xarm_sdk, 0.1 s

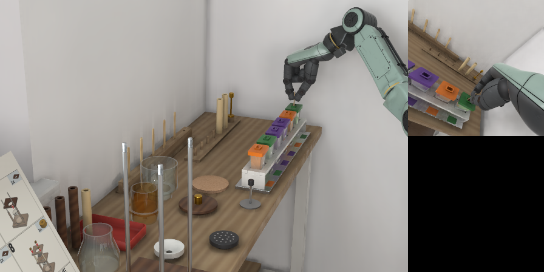R 561 136 127, 13 7 -99, 70 70 14, 0, tips 21 51 148, 24 65 150, 8 54 76, -14 51 67. Base. Camera -1054 955 681, 88 -30 -35, -32 -95 1
arm.set_servo_cartesian([560.9, 136.4, 127.0, 171.9, 2.0, 134.6])
arm.set_gripper_position(0)
arm.move_thumb(20.7, 50.9, 147.9)
arm.move_index(24.0, 65.3, 149.9)
arm.move_middle(8.2, 53.6, 75.9)
arm.move_ring(-13.7, 51.2, 67.3)
base.move(0.0, 0.0, 0.0)

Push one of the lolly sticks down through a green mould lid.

arm.set_servo_cartesian([560.2, 136.9, 122.6, 172.1, 1.9, 134.6])
arm.move_thumb(24.0, 69.9, 140.1)
arm.move_index(25.9, 44.9, 140.9)
arm.move_middle(8.1, 53.6, 75.8)
arm.move_ring(-13.7, 51.4, 67.7)
base.move(0.1, 0.0, 0.0)
